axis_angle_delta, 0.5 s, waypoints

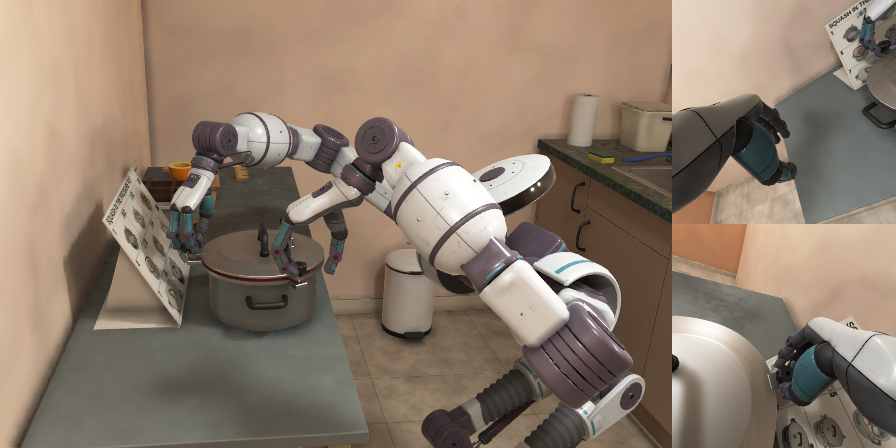R 800 -317 175, -2 1 -100, 82 57 -1, 22, tips 11 36 152, 35 75 153, 9 82 154. L 697 119 281, 1 0 -100, -97 26 -1, 47, tips 22 -24 153, 34 -91 155, 9 -91 154. Base. Camera 1144 1121 762, -42 -84 -34, -90 43 4

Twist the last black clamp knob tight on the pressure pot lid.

right position: 0.1 0.0 -0.1; gripper: 0.8; thumb: 1.8 2.1 -0.5; index: -0.3 -0.7 -0.2; middle: -0.1 -1.2 -0.5
left position: 0.1 0.0 -0.1; rotation: 0.55 0.83 0.04 0.1; gripper: 4.7; thumb: 0.0 0.0 0.0; index: 0.1 0.0 0.0; middle: 0.0 -0.1 0.0
base: 0.0 0.0 0.0
